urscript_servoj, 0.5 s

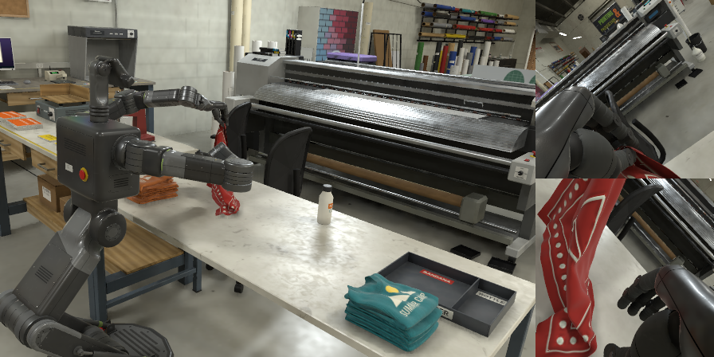R joints 86 66 -89 126 47 -52 54, 474 -199 137, 21 8 -97, 91 35 22, 42, tips 15 18 124, 21 75 126, 4 75 125, -13 76 121, -28 77 109. L joints 106 19 -84 91 44 -72 69, 615 -12 344, 45 -7 -89, -88 14 -46, 0, tips 12 -39 124, 21 -49 125, 3 -51 126, -13 -47 122, -28 -49 109. Torso joints 279. Base. Camera -858 -1490 778, 73 60 -31, 65 -76 6
servoj([1.5055, 1.1550, -1.5556, 2.2013, 0.8123, -0.9000, 0.9378]) # right
rq_move(144) # right
set_thumb([0.015, 0.018, 0.124]) # right
set_index([0.021, 0.075, 0.126]) # right
set_middle([0.004, 0.075, 0.125]) # right
set_ring([-0.013, 0.076, 0.121]) # right
set_little([-0.028, 0.077, 0.109]) # right
servoj([1.8575, 0.3361, -1.4707, 1.5826, 0.7749, -1.2491, 1.2043]) # left
rq_move(255) # left
set_thumb([0.012, -0.039, 0.124]) # left
set_index([0.021, -0.049, 0.125]) # left
set_middle([0.003, -0.051, 0.126]) # left
set_ring([-0.013, -0.047, 0.122]) # left
set_little([-0.028, -0.049, 0.109]) # left
set_torso([0.279])
set_base([0.000, 0.000, 0.0000])

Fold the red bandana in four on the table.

servoj([1.5176, 1.1954, -1.5500, 2.2134, 0.8484, -0.8721, 0.8885]) # right
set_thumb([0.015, 0.017, 0.124]) # right
set_middle([0.004, 0.076, 0.126]) # right
set_ring([-0.013, 0.075, 0.121]) # right
servoj([1.8835, 0.3537, -1.4495, 1.5931, 0.7621, -1.2576, 1.1969]) # left
set_thumb([0.018, -0.068, 0.111]) # left
set_index([0.019, -0.033, 0.118]) # left
set_middle([0.005, -0.041, 0.121]) # left
set_base([0.000, 0.000, -0.0004])
